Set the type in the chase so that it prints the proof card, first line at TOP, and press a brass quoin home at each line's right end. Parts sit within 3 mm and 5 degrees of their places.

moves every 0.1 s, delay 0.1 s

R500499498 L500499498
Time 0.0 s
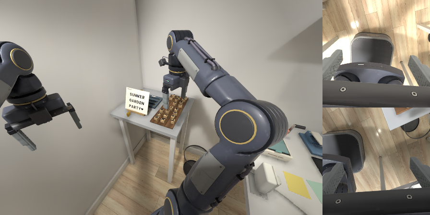C535 R514570361500600500570500572110e541537292 L417573315500600500570500572110e427544243 E454535

E490505
E465519
R500499499 L500500499 E432537
E401553
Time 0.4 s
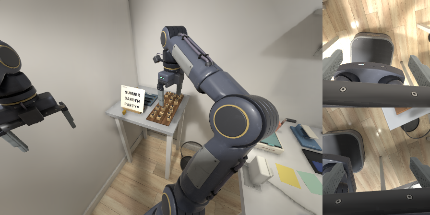C536 R512566364500600500567500574110e541534296 L416569314500600500567500574110e429540243 E450538

E385561
E388560
E410549
E444530
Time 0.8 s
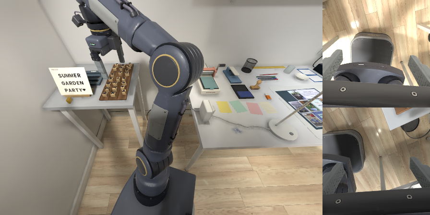C548 R454564357500600500528500596110e509532309 L389567271500600500529500596110e432538213 E424552

hold
hold
L501499499
hold
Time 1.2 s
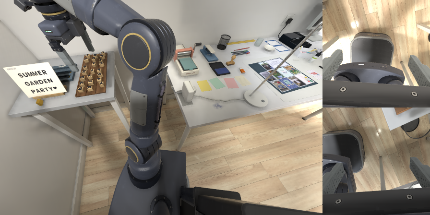C556 R431563345500600500509500600110e495531307 L384566247500600500509500600110e437537198 E416556

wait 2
L501499499
R501495499e500496500 L501495499e500496500
R501489499e500489500 L501489499e500489500
R501482499e500482500 L501482499e500482499
R501476499e500479500 L501477498e500479500
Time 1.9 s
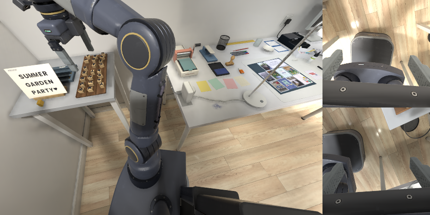C555 R429563347500600500510500599110e492531309 L381565251500600500511500599110e433538201 E416556

R501471499e498478502 L501471498e499479503
R501473499e498479502 L501473499e499480503
R501476499e499478501 L501476500e499479501
R501478498e500478500 L501479499e500478500
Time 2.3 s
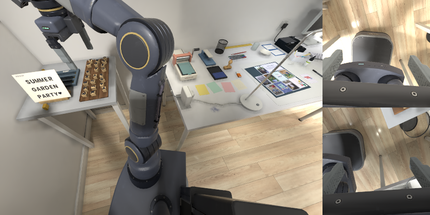C556 R432561344500600500511500599110e494532307 L383564248500600500511500599110e435539199 E416556

R501478498e500478499 L501479498e500478499
R501477499e500479500 L501477499e500479500
R501478499e500479500 L501478499e500479500
R501479499e500479500 L501479499e500479500
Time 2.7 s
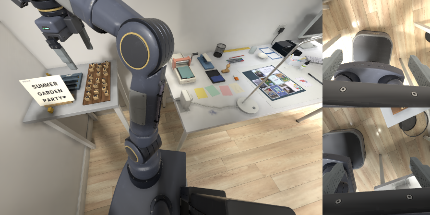C556 R428561345500600500510500600110e491532308 L381564247500600500510500600110e434539199 E416556

R501479499e501479500 L501479499e500479499
R501477498e500478500 L501477499e500478500
R501479498e501478499 L501479499e500478499
R502485499e502479498 L501485498e501477496
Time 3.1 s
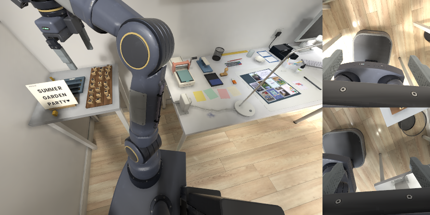C556 R428559345500600500511500599110e491529307 L380562249500600500511500599110e431536199 E416556

R501491499 L501492498
L501497498
hold
hold
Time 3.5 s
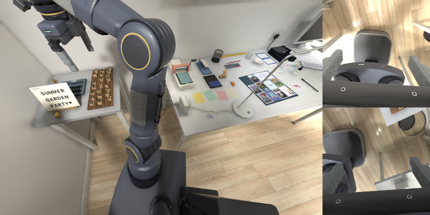C556 R430565346500600500510500599110e494533308 L383568249500600500511500599110e435539199 E416556

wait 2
B502500496
L501499499 B504501490
B507502483
B510503476
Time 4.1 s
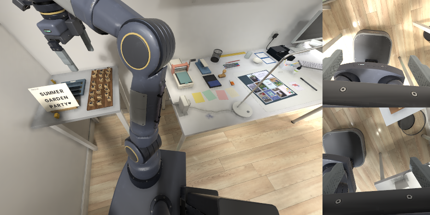C556 R431564346500600500511500599110e494532308 L382567250500600500511500599110e434539200 E416556

B513503469
B516503463
B519504457
B521505451
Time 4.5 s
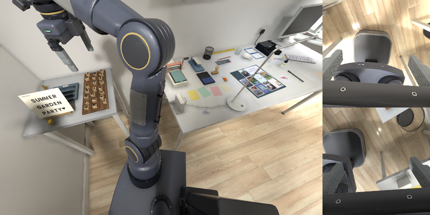C556 R430564347500600500512500599110e493533308 L381567251500600500512500599110e432539200 E416556

B523505445
B526505439
B528505435
B530506430
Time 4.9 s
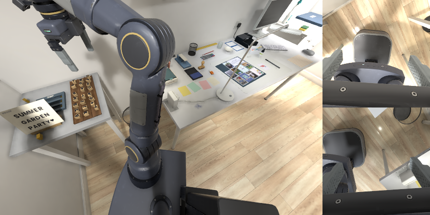C556 R434567350500600500516500599110e495535309 L381570256500600500516500599110e428542205 E416556

B531506427
B533506422
B535506419
B535506418
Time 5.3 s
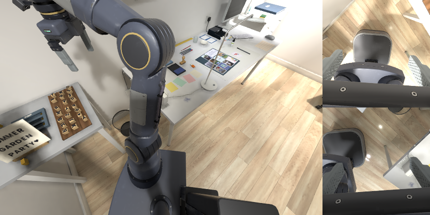C556 R433564346500600500514500599110e495532306 L382567251500600500514500599110e433539200 E416556

B536507416
B537507414
B537506414
B538506411
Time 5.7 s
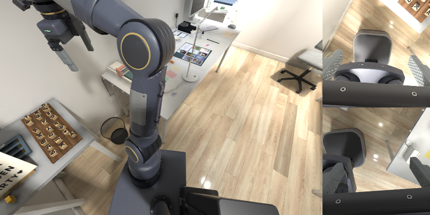C556 R433561342500600500513500599110e496529303 L383564246500600500513500599110e434536196 E416556

B537507412
B537507413
B537506414
B537506415
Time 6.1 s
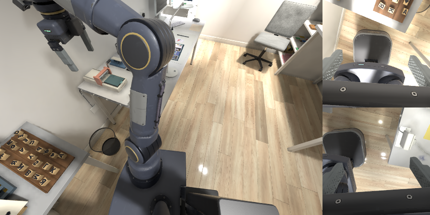C557 R430562344500600500514500599110e492530304 L378565249500600500514500599110e429537197 E416556

B534506421
B533506421
B532506424
B531506428
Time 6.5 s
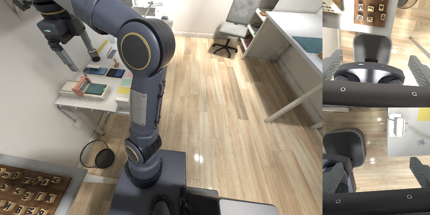C555 R430563345500600500512500599110e493532306 L381566249500600500512500599110e433538199 E416556

B529506434
B526505438
B524505442
B522505448
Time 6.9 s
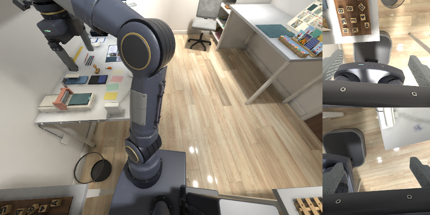C556 R428561348500600500514500599110e490529308 L377564253500600500514500599110e427535202 E416556

B520504454
B517503461
B514503467
B511503474
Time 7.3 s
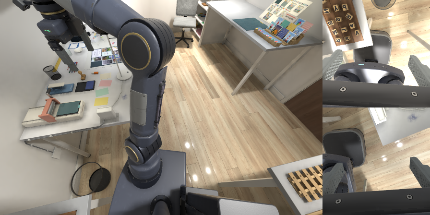C556 R430564348500600500513500599110e493532309 L380567253500600500513500599110e430538203 E416556

B508502481
B505501487
hold
hold
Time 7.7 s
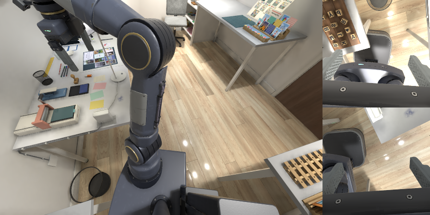C556 R436568347500600500511500599110e499536309 L388570251500600500511500599110e440542201 E416556

hold
hold
hold
E504500
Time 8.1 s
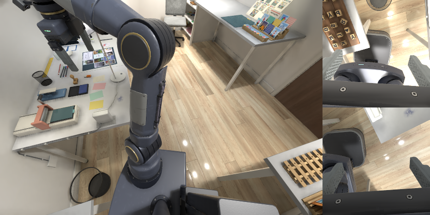C556 R436568347500600500510500599110e499536309 L388570250500600500510500599110e440542201 E416556

E518500
E541499
E569498
E597497
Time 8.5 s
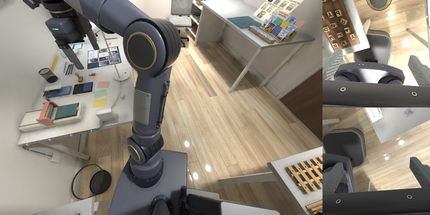C556 R440568349500600500514500599110e502536309 L389570254500600500514500599110e439542203 E420556

E622496
E643495
E660495
E671494
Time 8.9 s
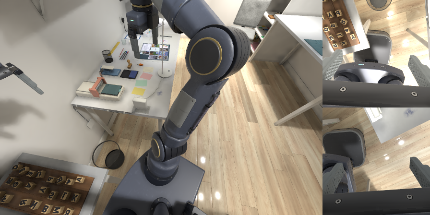C555 R489562365500600500552500585110e530530304 L404565298500600500552500585110e430536231 E451555

E677494
E677494
E670494
E656495
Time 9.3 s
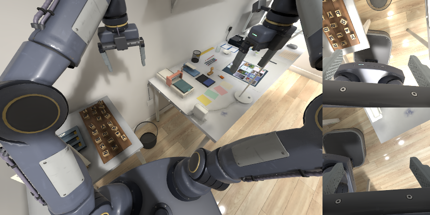C554 R579564335500600500596500529110e569532262 L471567341500600500596500529110e446539274 E494553

E638495
E615496
E590497
E561498
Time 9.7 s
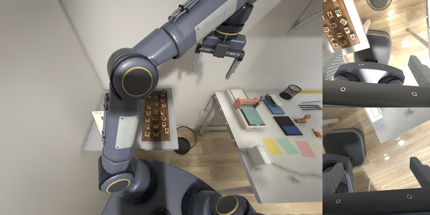C553 R626565271500600500594500465110e574533219 L544568341500600500594500465110e483539303 E524552

hold
hold
hold
hold
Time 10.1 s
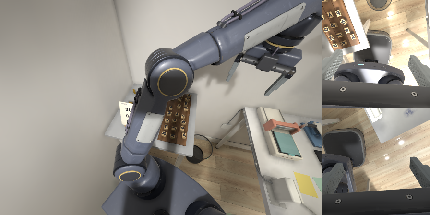C552 R632566237500600500582500442110e569534200 L571569326500600500582500442110e503541304 E536552

hold
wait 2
L497501501500497500500
L496502503500494500500
L495504505500492500500
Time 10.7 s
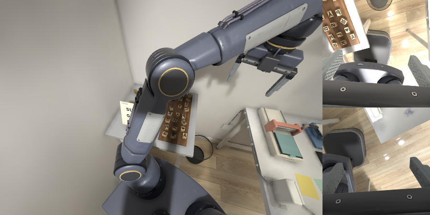C552 R632566236500600500581500442110e568534199 L572569326500600500583500444110e503541304 E536552

L495505506500490500500
L495505507500489500500
L494505507500488500500
L494507508500487499500
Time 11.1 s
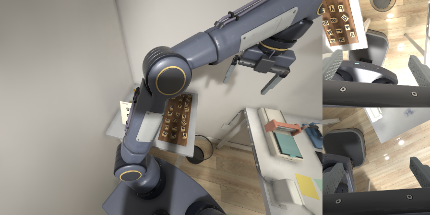C552 R632566236500600500581500442110e568534199 L571572328499600500590501456110e501540305 E536552

L494507508500486499500
L493507509500485500500
L493507509500485500500
L492508510500484500500
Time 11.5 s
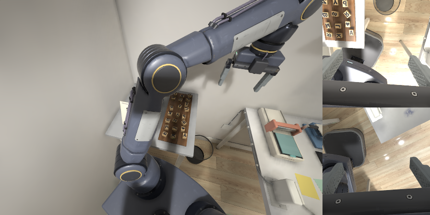C552 R632566236500600500581500442110e568534199 L568575332500600500597500476110e499539305 E536552

L492509510500483500500
L491509511500482500500
L491509511501483500500
L491509511500483500500
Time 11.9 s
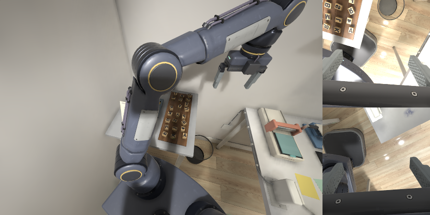C552 R632566236500600500581500442110e568534199 L565579336500600500600500501110e496539306 E536552

L492509511500482500500
L493509512500481500500
L493509512500481500500
L492509512500481500500
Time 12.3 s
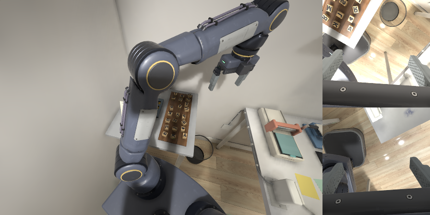C552 R632566236500600500581500442110e568534199 L563583341500600499596501528110e494538306 E536552

L491509512501481499500
L492510512501481499500
L492510511500482500500
L492510510500482500500
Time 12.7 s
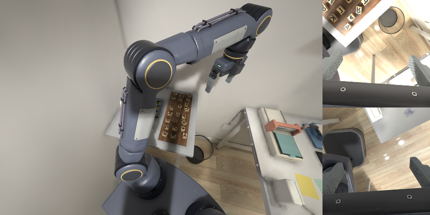C552 R632566236500600500581500442110e568534199 L560588347500600500583500556110e493538307 E536552

L492509510500482500500
L492508510500483500500
L492508510500483500500
L493508510500484500500
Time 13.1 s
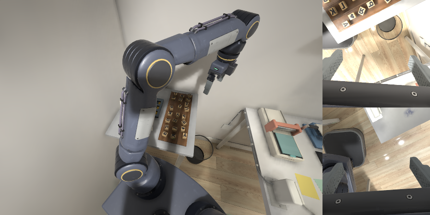C552 R632566236500600500581500442110e568534199 L557592352500600500566500575110e492538307 E536552

L493508509500484500500
L493508508500485500500
L493507508500486500500
L494506508500487500500
